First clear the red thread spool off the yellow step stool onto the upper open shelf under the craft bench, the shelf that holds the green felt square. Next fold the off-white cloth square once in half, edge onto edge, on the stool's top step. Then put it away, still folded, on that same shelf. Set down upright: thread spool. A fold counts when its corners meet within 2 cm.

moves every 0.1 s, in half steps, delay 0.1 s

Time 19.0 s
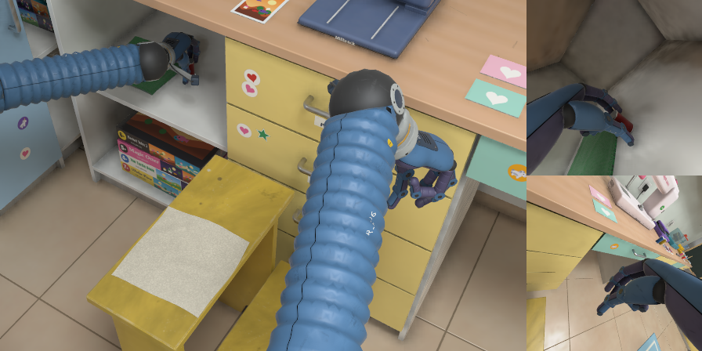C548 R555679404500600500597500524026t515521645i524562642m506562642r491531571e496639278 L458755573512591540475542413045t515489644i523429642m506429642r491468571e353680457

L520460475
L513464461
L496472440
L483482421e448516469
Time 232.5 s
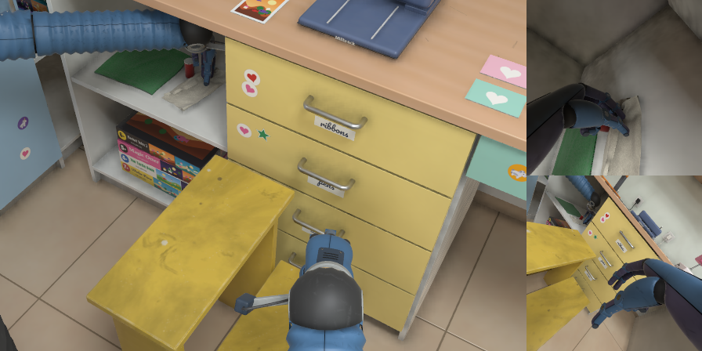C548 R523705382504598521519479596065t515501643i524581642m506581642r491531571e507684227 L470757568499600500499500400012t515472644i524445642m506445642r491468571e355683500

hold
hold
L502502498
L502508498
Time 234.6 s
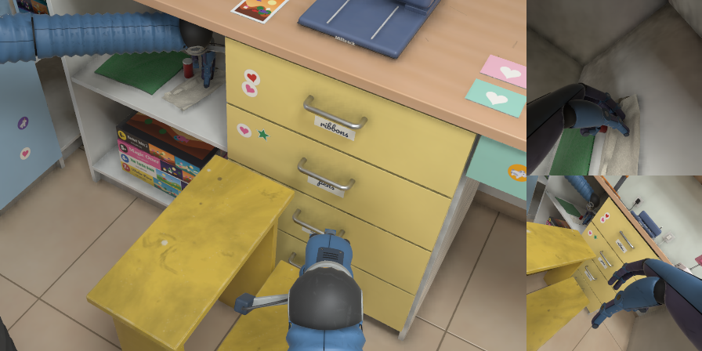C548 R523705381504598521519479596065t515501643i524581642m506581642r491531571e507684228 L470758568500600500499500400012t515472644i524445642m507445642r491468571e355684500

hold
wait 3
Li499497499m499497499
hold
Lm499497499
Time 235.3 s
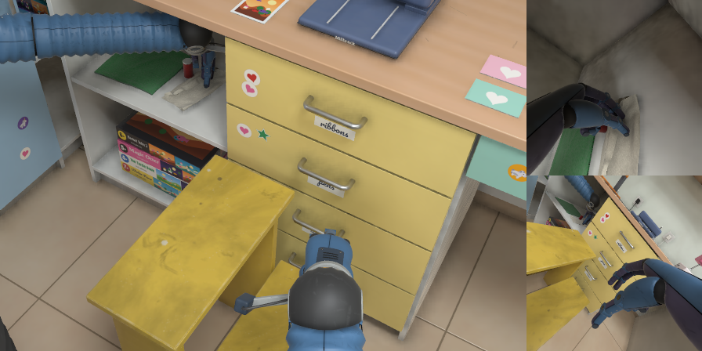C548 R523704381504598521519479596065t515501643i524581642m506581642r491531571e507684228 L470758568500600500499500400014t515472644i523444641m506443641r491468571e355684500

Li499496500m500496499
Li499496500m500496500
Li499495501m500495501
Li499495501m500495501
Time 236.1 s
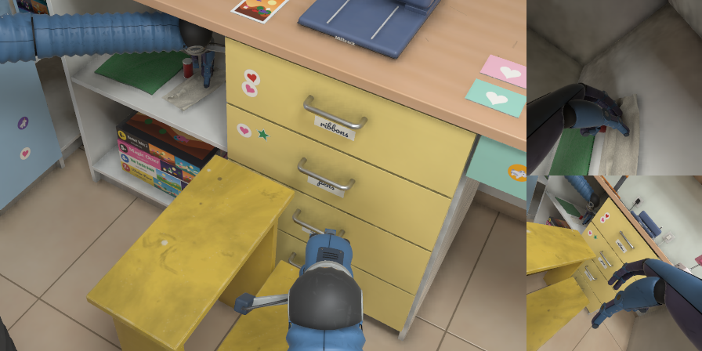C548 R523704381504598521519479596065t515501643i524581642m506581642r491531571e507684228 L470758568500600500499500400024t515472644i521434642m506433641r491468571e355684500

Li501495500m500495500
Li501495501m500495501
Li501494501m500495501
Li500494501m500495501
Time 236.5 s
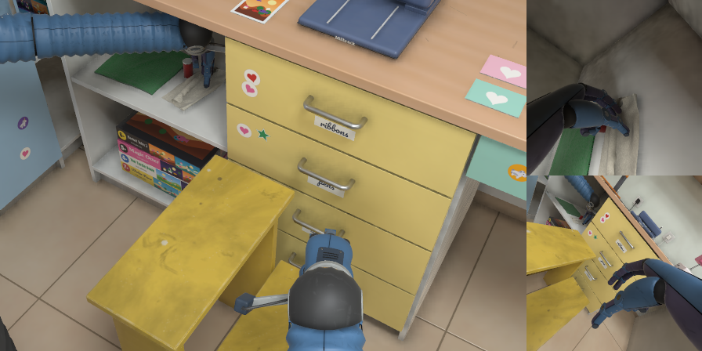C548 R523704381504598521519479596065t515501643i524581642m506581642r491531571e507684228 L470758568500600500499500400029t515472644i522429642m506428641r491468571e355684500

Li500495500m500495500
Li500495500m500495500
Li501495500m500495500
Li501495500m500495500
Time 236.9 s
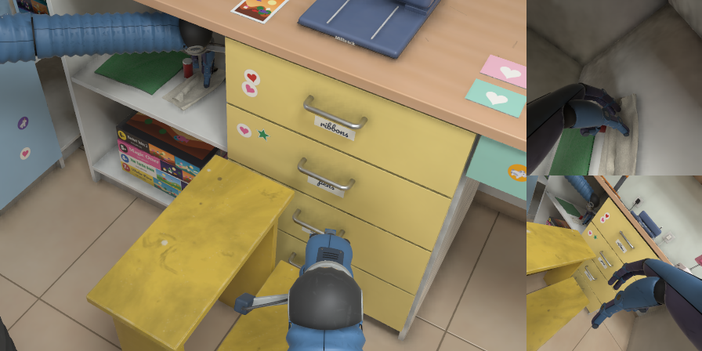C548 R523704381504598521519479596065t515501643i524581642m506581642r491531571e507684228 L470758568500600500499500400034t515472644i522424642m506422642r491468571e355684500

Li501495500
Li500494500
Lm500498500
hold
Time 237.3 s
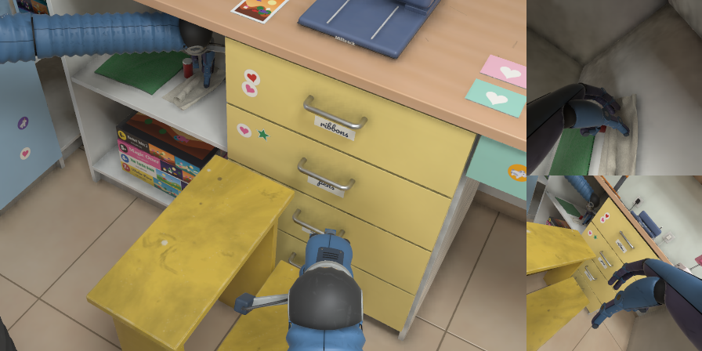C548 R523704381504598521519479596065t515501643i524581642m506581642r491531571e507684228 L470758568500600500499500400038t515472644i523419642m506419642r491468571e355684500

hold
hold
hold
Li500494500m500494500
Li500493500m500493501
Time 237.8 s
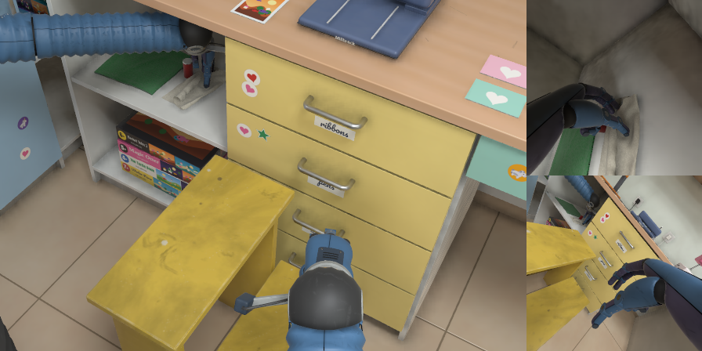C548 R523704381504598521519479596065t515501643i524581642m506581642r491531571e507684228 L470758568500600500499500400040t515472644i523417642m506417642r491468571e355684500

Li500493500m500493501
Li500493500m500493501
Li500493500
Lm500493501
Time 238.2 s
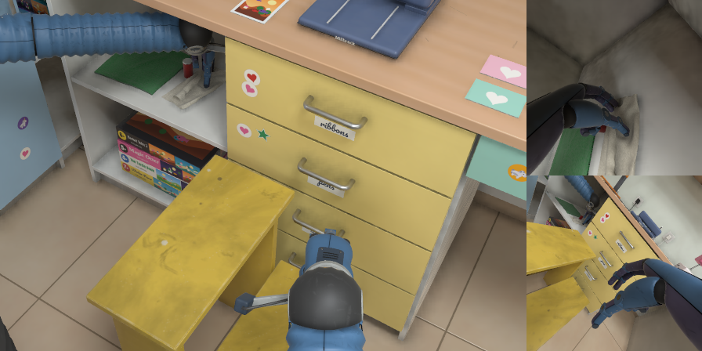C548 R523704381504598521519479596065t515501643i524581642m506581642r491531571e507684228 L470758568500600500499500400048t515472644i523407642m506410642r491468571e355684500

Li500496500m500493500
hold
Lm500494500
Lm500496500
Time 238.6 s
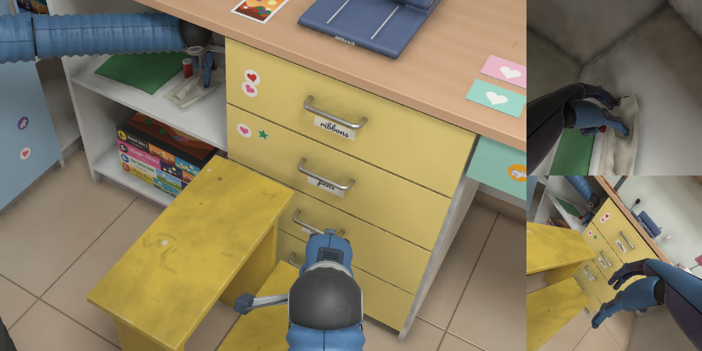C548 R523704381504598521519479596065t515501643i524581642m506581642r491531571e507684228 L470758568500600500499500400053t515472644i523402642m506405642r491468571e355684500

hold
hold
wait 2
Li500495500m500493500
Li500493499
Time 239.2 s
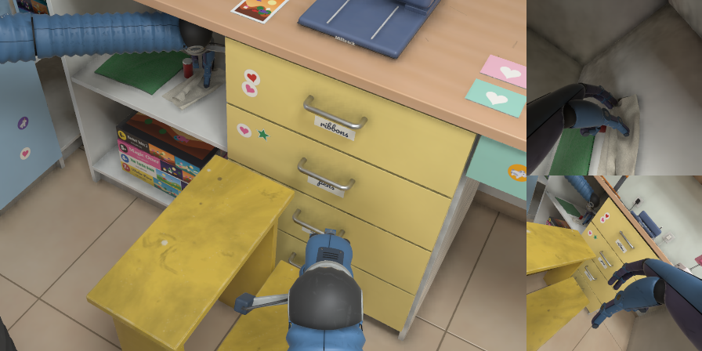C548 R523704381504598521519479596065t515501643i524581642m506581642r491531571e507684228 L470758568500600500499500400056t515472644i523401642m506401642r491468571e355684500

Li500493499m500493500
Li500493499m500493499
Li500493498m500493499
Li500493498m500493499
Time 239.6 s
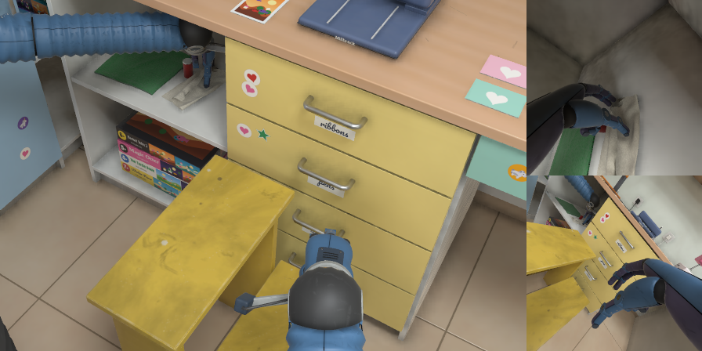C548 R523704381504598521519479596065t515501643i524581642m506581642r491531571e507684228 L470758568500600500499500400066t515472644i523392641m506391642r491468571e355684500

Li500493498m500493499
Li500494498
Lm500496500
Li501497499m500497500
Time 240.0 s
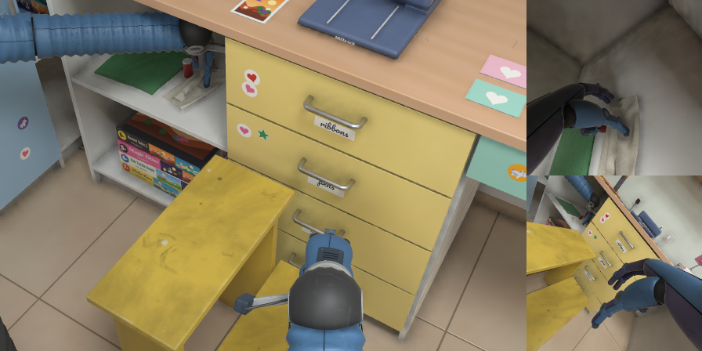C548 R523704381504598521519479596065t515501643i524581642m506581642r491531571e507684228 L470758568500600500499500400074t515472644i523383638m506383640r491468571e355684500

hold
L500512498i500499500m500498500
Li500499500m500498500
hold
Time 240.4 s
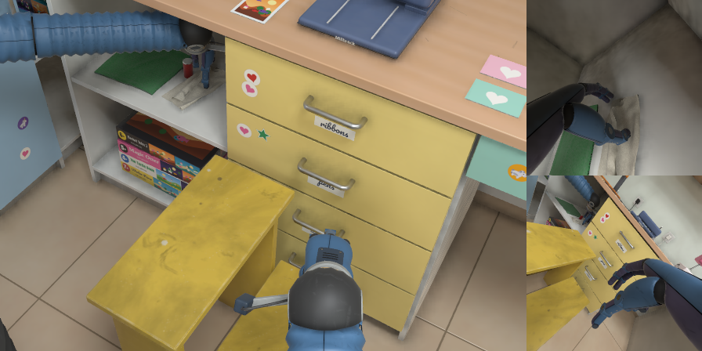C548 R523704381504598521519479596065t515501643i524581642m506581642r491531571e507684228 L470758568500600499499499400080t514476645i524381638m506380641r491468571e355684500

L500500500500500500500m500498500
L500502498i500499501
L500506498i500499500m500498500
Li500498500
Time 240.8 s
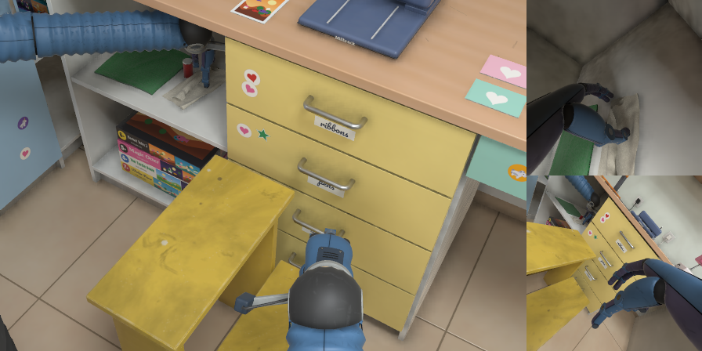C548 R523704382504598521519479596065t515501643i524581642m506581642r491531571e507684228 L470758568500600499499499400080t515473644i524379638m506378641r491468571e355684500

L500504498i500497499m500498500
L500502498
L500498500
L500496500502500500500i500498500m500499501
L500492498
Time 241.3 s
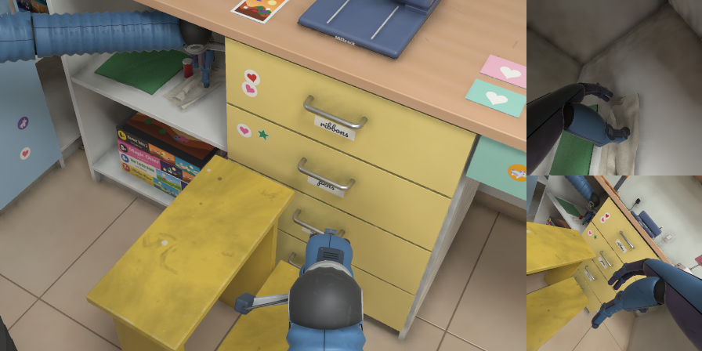C548 R523704382504598521519479596065t515501643i524581642m506581642r491531571e507684228 L470758568500600499499499400081t515473644i524377637m506376641r491468571e355684500

L500488498i500498500m500498500
L502486500m500497500
L502486500
L500486498
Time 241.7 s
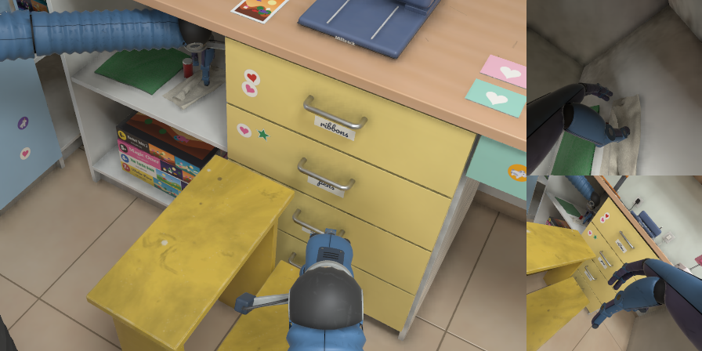C548 R523704381504598521519479596065t515501643i524581642m506581642r491531571e507684228 L470756568500600500499500400084t515472644i524374637m506373641r491468571e355683500

L500490498
hold
hold
hold
Le503516492
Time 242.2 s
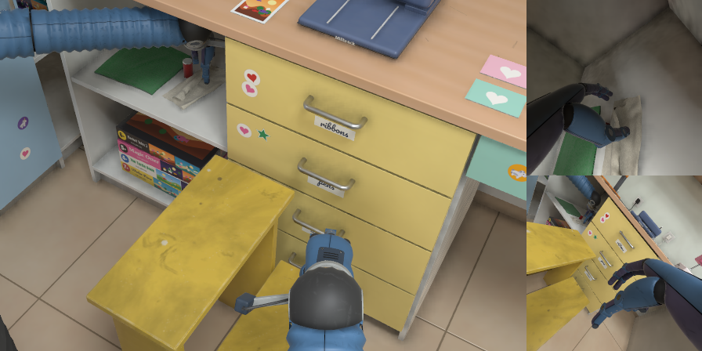C548 R523704382504598521519479596065t515501643i524581642m506581642r491531571e507684227 L470755568500600500499500400084t515472644i524374637m506372641r491468571e354682500

Le507538481
Le508556471
Le512562467
Le514562465
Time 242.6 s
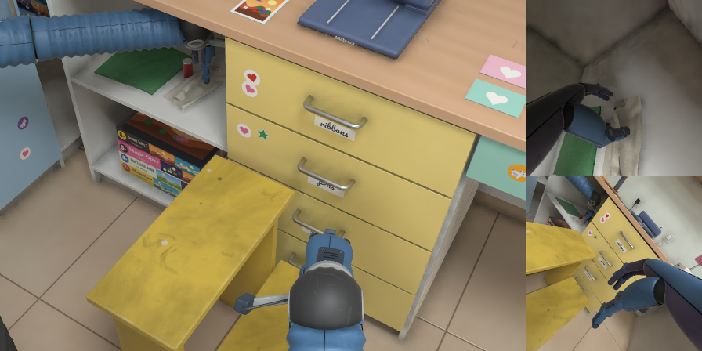C548 R523705381504598521519479596065t515501643i524581642m506581642r491531571e507684227 L470755568500600500499500400084t515472644i524374637m506372641r491468571e355688497

Le516556467
hold
L500496500502500502500
hold
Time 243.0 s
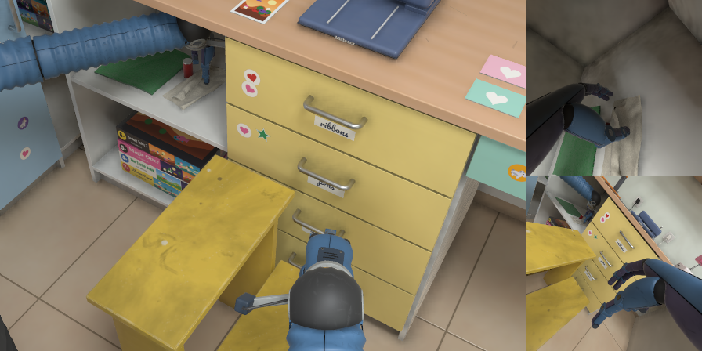C548 R523705382504598521519479596065t515501643i524581642m506581642r491531571e507684228 L470755568500600499499499400084t515472644i524374637m506372641r491468571e356698492

hold
Lt500507502i500516505m500515501
Lt499529502i500520505m500522501
Lt499538499i500519503m500521500
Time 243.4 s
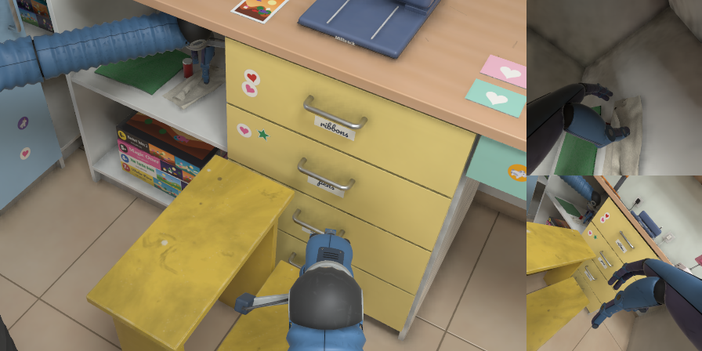C548 R523704382504598521519479596065t515501643i524581642m506581642r491531571e507684228 L470755568500600500499500400082t515474645i524378639m506376642r491468571e357698492

Lt500525495i500513501m500514500
Lt500511495i500511500m500510500
Lt500500497i500511500m500510500
Lt500496500i500510500m500510500
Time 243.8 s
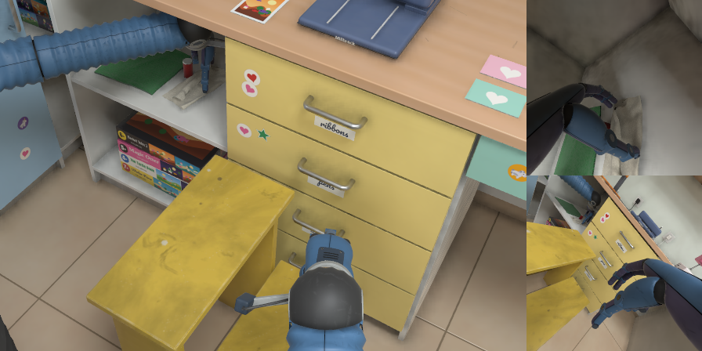C548 R523704382504598521519479596065t515501643i524581642m506581642r491531571e507684228 L470755568500600500499500400093t515507643i524399642m506399642r491468571e357698492

Lt500492501i500510500m500510500
Lt500494501i500510500m500510500
Li500511500m500511500
Lt500497498i500511500m500511500
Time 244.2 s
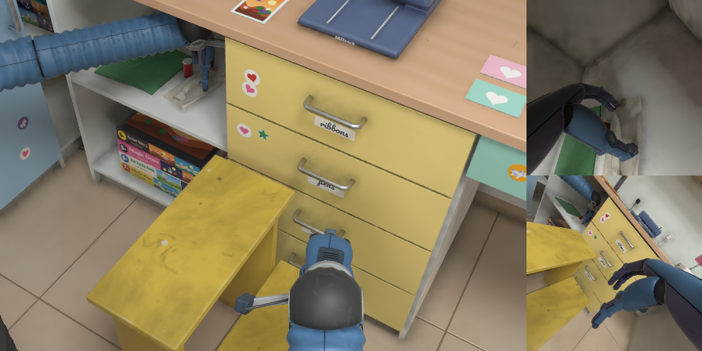C548 R523704382504598521519479596065t515501643i524581642m506581642r491531571e507684228 L470755568500600500499500400074t515503645i524414642m506413642r491468571e357698492

Lt500495499i500511500m500511500
Lt500495500i500510500m500511500
Lt500493501i500510500m500511500
Lt500491501i500511500m500511500
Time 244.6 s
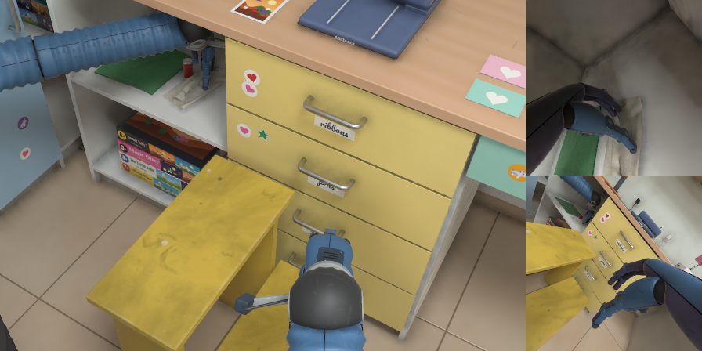C548 R523705382504598521519479596065t515501643i524581642m506581642r491531571e507684228 L470755568500600500499500400056t515499643i524429642m506428642r491468571e357698492

Lt500489501i500511500m500510500
Lt500489501i500511500m500510500
Lt500489500i500505500m500506500
Lt500489500i500505500m500506500
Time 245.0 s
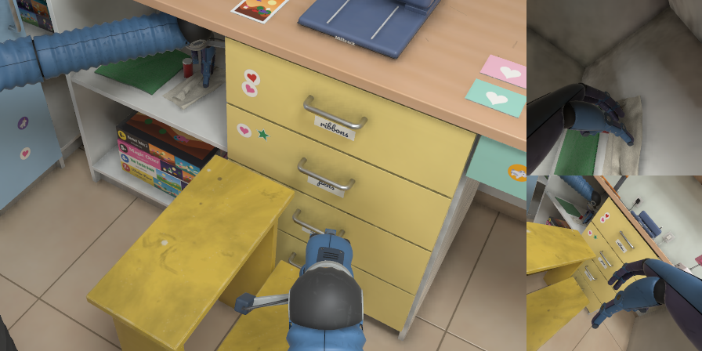C548 R523705382504598521519479596065t515501643i524581642m506581642r491531571e507684228 L470755568500600500499500400030t515486644i524442642m506441643r491468571e357698492

Lt500489500i500503500m500504500
Lt500489500i500503500
Lt500497500i499503499m500503499r500500499
Lt500501500i500501500m500501500
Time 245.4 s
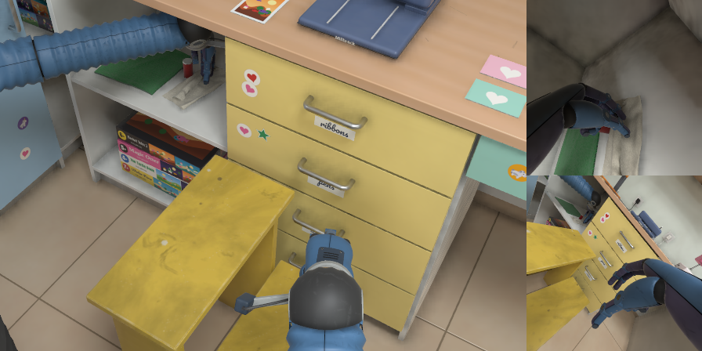C548 R523705382504598521519479596065t515501643i524581642m506581642r491531571e507684228 L470755568500600500499500400010t515473645i524448642m506447642r491468571e357698492

Lt500499500
Lt500498500m500500499
Lt501493500i499503499m500503498r500500498
Lt500500499i500499500m500499500r500500501
Lt500501500i500499500m500499501r500500501
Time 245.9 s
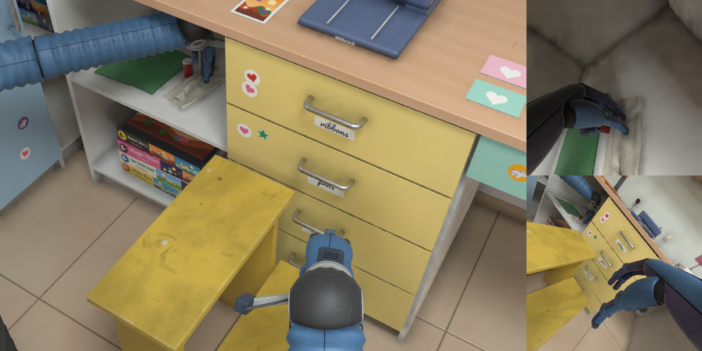C548 R523705382504598521519479596065t515501643i524581642m506581642r491531571e507684228 L470755568500600500499500400005t515470645i524449642m506449641r491468570e357698492

Lt500501499
Lt500499500
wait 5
L502494496
L503494492
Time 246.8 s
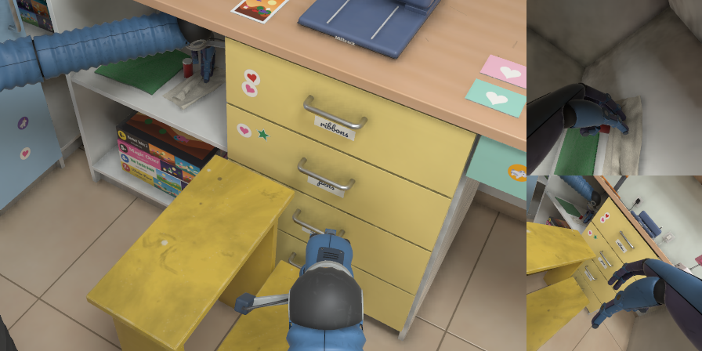C548 R523705382504598521519479596065t515501643i524581642m506581642r491531571e507684228 L470755568500600500499500400006t515469644i524448642m506448642r491468571e357698492

L503492490498500500500
L501494490
L501492490
L501494490498498500500
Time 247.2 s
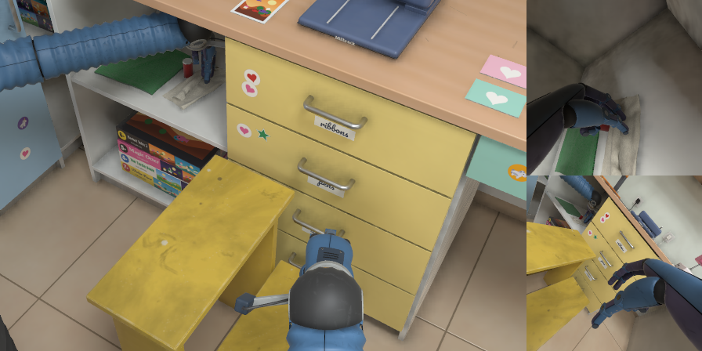C548 R523705382504598521519479596065t515501643i524581642m506581642r491531571e507684228 L470754566500600499499499400006t515469644i524448642m506448642r491468571e356698492

L497494484498488500500
L493496478498474500500
L490496477500468500500
L489496479500466500500
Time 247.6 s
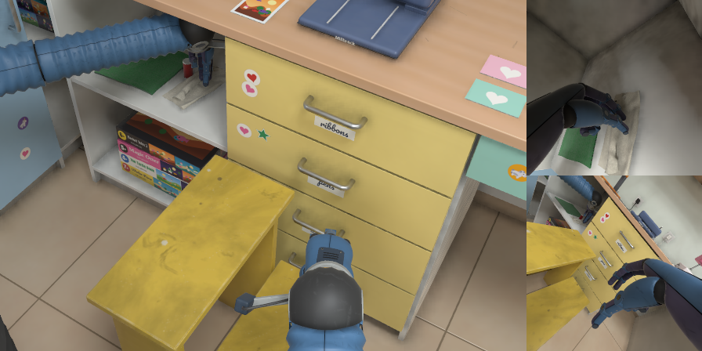C548 R523705381504598521519479596065t515501643i524581642m506581642r491531571e507684228 L469754563500600498509498400006t515469644i524448642m506448642r491468571e357700491

L489498485498464500500
L491498491498462500500
L496498494500462502500
L496498494500464502500
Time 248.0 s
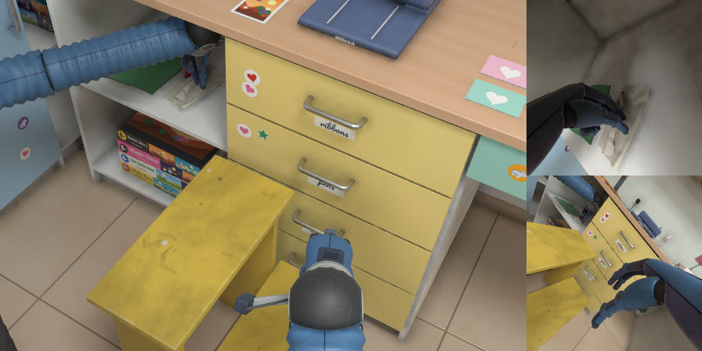C548 R523705382504598521519479596065t515501643i524581642m506581642r491531571e507684228 L467754560502600497538497408006t515469644i524448642m506448642r491468571e361704487

L496498494500464502500
L494498494500462502500
L494498496500462502500
L494498496500462500500
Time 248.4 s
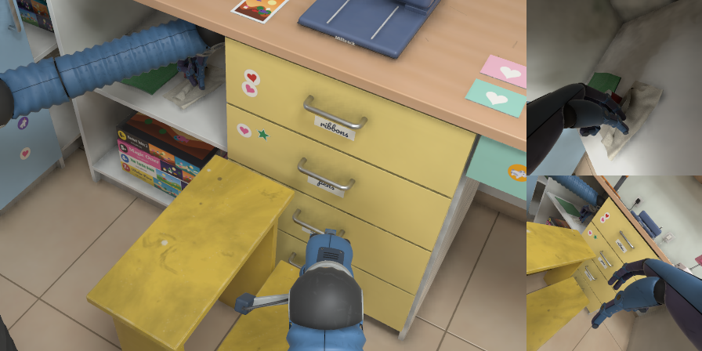C548 R523705382504598521519479596065t515501643i524581642m506581642r491531571e507684228 L465754559502600498562497422006t515469644i524448642m506448642r491468571e368708485

L494498496500466500500
L496498494500470502500
L498498496500480502500
hold
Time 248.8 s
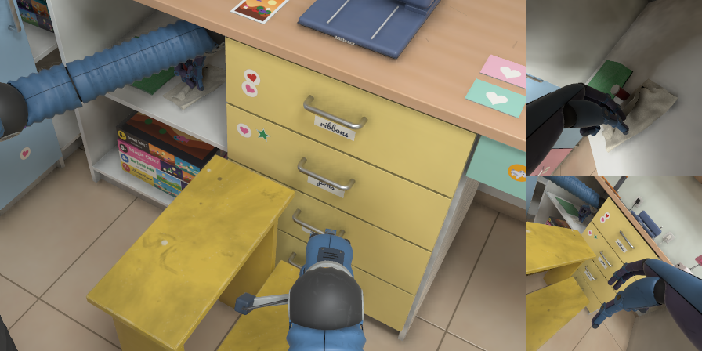C548 R523705381504598521519479596065t515501643i524581642m506581642r491531571e507684228 L464754558502600498578497437006t515469644i524448642m506448642r491468571e375711482

hold
L498502500
L496508502
L496512502
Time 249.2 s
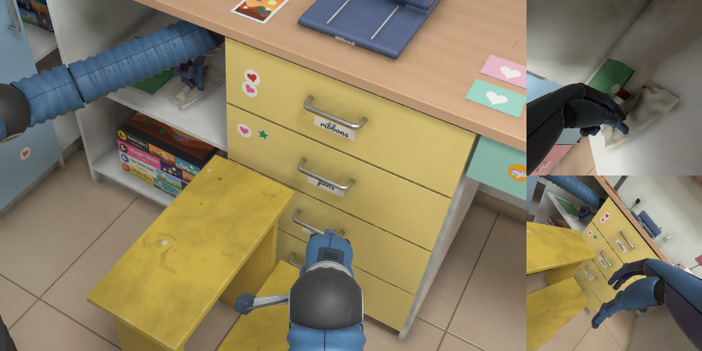C548 R523705381504598521519479596065t515501643i524581642m506581642r491531571e507684228 L464755558502600498580497440006t515469644i524448642m506448642r491468571e376711481

L496510500e496500500
L498504500
hold
hold
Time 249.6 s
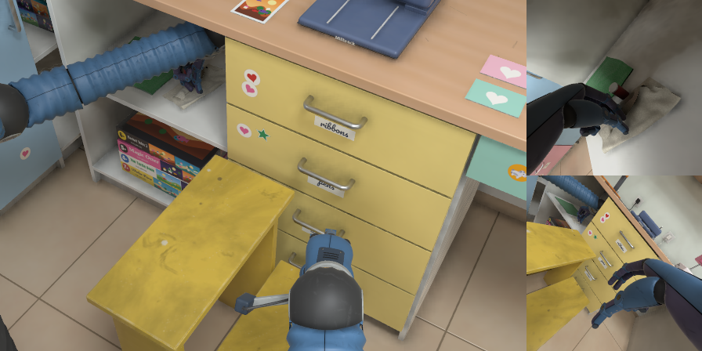C548 R523705382504598521519479596065t515501643i524581642m506581642r491531571e507684228 L463757559502600498580497440006t515469644i524448642m506448642r491468571e376711481

L502498498
hold
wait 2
L500498498
L500502498
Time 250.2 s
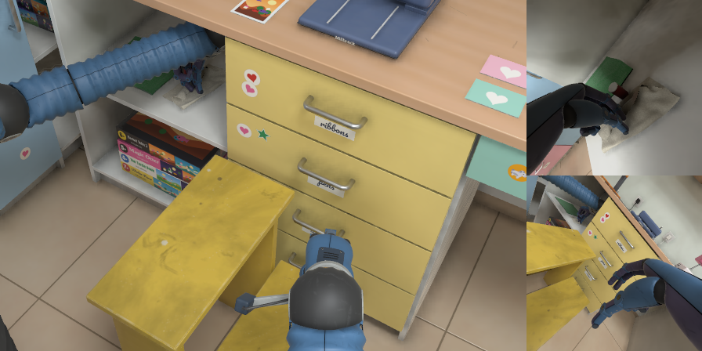C548 R523705382504598521519479596065t515501643i524581642m506581642r491531571e507684228 L464758559502600498580497440006t515469644i524448642m506448642r491468571e376711481

L500504500
L500504500
L500504498
L500506498
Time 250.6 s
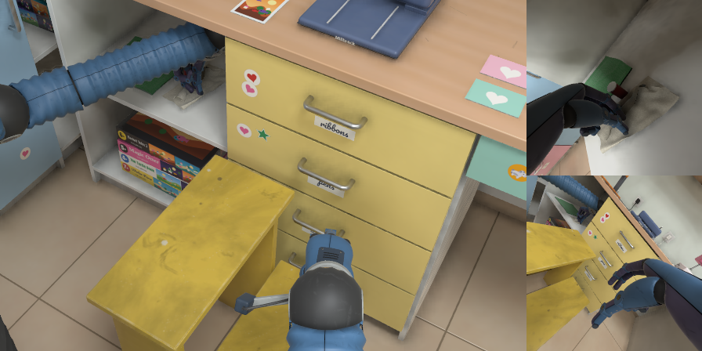C548 R523704381504598521519479596065t515501643i524581642m506581642r491531571e507684228 L464758559502600498580497440006t515469644i524448642m506448642r491468571e376712481

hold
L500506498
L500508498
hold
Lt501499500
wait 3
L502506496
L503506492502502502500
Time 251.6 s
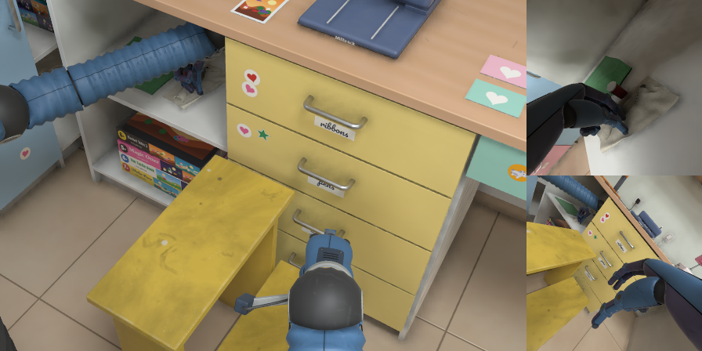C548 R523705381504598521519479596065t515501643i524581642m506581642r491531571e507684228 L464759559503600498580497440005t514469644i524448642m506448642r491468571e376712481

L507506487502504502500
L509506485500504500500
L509506483498504500500t500503500
L509506483t500505500
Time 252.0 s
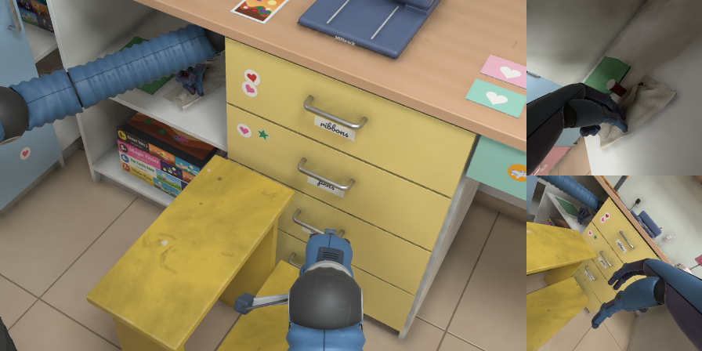C548 R523704382504598521519479596065t515501643i524581642m506581642r491531571e507684228 L465759557503600499578497438001t516465644i524448642m506448642r491468571e376712480

L509506485500504502500t499506500
L509506485
L507506487500504500500t499507500
hold
